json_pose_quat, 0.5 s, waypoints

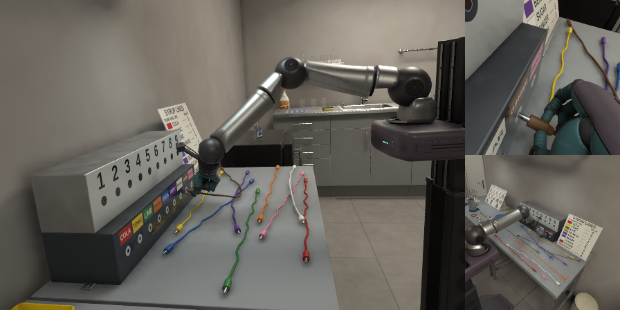R 739 -61 35, 43 -7 -90, -17 -99 0, 3, tips 19 34 106, 18 58 108, 6 45 63, -10 43 56, -22 41 51. Base. Camera 526 1064 416, 7 -97 -21, -100 -5 -7
{"arm": {"position": [0.739, -0.061, 0.035], "rotation": [0.019, 0.971, -0.082, 0.222], "gripper": 0.003, "thumb": [0.019, 0.034, 0.106], "index": [0.018, 0.058, 0.108], "middle": [0.006, 0.045, 0.063], "ring": [-0.010, 0.043, 0.056], "little": [-0.022, 0.041, 0.051]}, "base": [0.000, 0.000, 0.000]}

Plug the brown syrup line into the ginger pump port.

{"arm": {"position": [0.745, -0.063, 0.043], "rotation": [0.017, 0.972, -0.071, 0.222], "gripper": 0.000, "thumb": [0.020, 0.050, 0.097], "index": [0.022, 0.041, 0.096], "middle": [0.006, 0.045, 0.064], "ring": [-0.010, 0.044, 0.056], "little": [-0.021, 0.040, 0.052]}}
